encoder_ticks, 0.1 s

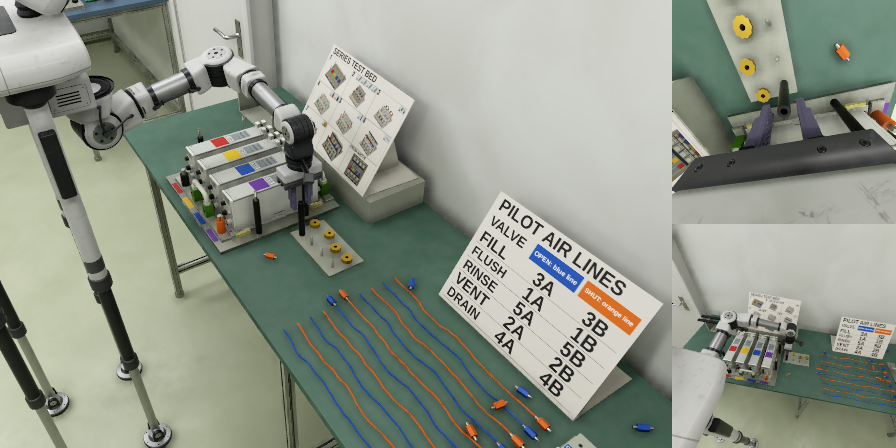R joints -7 102 95 96 78 84 1, 640 -350 118, 0 0 -100, -100 -1 0, 34. Torso joints 671. Base. Camera 53 -1466 1082, 41 65 -64, 85 -53 1
1971,3210,3130,3142,2941,3003,2061,34,671,0,0,2048

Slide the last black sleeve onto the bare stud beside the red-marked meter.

1972,3203,3138,3143,2950,2995,2059,34,671,0,0,2048
